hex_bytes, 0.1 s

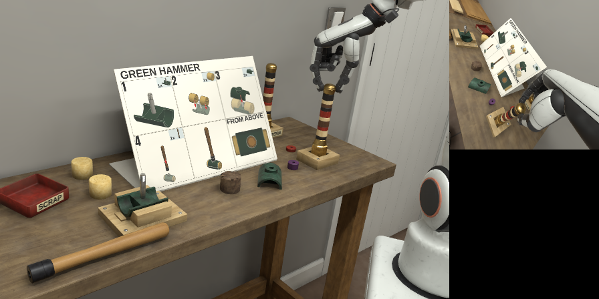R 304 334 1227, 0 100 0, -95 0 31, 13, tips 13 41 177, 28 86 178, 9 63 99, -14 58 89, -30 57 80. Base. Camera 561, 3 41 91, 100 -7 0

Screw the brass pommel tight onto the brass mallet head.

800800800800800800FFF800800800800800800800800800800800800800800800800800800
